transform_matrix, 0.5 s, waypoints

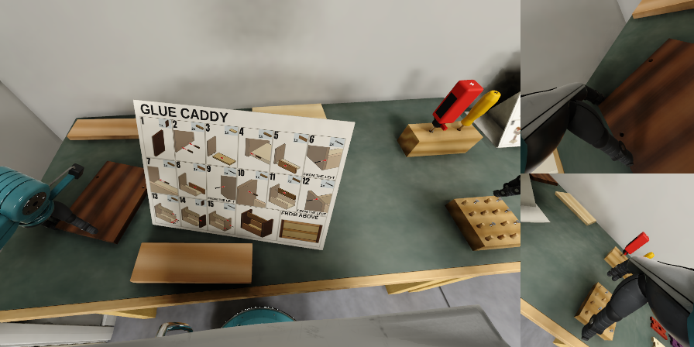R 270 -506 954, 0 0 -100, 100 0 0, 96, tips 15 -12 123, 21 106 124, 4 106 125. L 389 420 826, -6 -18 -98, -33 -93 19, 96, tips 16 12 123, 21 -108 123, 4 -107 125. Base. Head -5 55. Camera 143 -6 1343, 57 -5 -82, -9 -100 0
right matrix: 0.000 1.000 0.001 0.270 1.000 0.000 -0.001 -0.506 -0.001 0.001 -1.000 0.954; gripper: 0.096; thumb: 0.015 -0.012 0.123; index: 0.021 0.106 0.124; middle: 0.004 0.106 0.125
left matrix: 0.942 -0.330 -0.057 0.389 -0.335 -0.926 -0.176 0.420 0.005 0.185 -0.983 0.826; gripper: 0.096; thumb: 0.016 0.012 0.123; index: 0.021 -0.108 0.123; middle: 0.004 -0.107 0.125
base: 0.000 0.000 0.000
head: -0.086 0.959

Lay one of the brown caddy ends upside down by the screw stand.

right matrix: 0.000 1.000 0.000 0.270 1.000 0.000 0.001 -0.506 0.001 0.000 -1.000 0.954
left matrix: 0.976 -0.214 -0.038 0.365 -0.218 -0.958 -0.186 0.386 0.003 0.190 -0.982 0.827; index: 0.020 -0.105 0.124; middle: 0.004 -0.105 0.125
head: -0.084 0.959
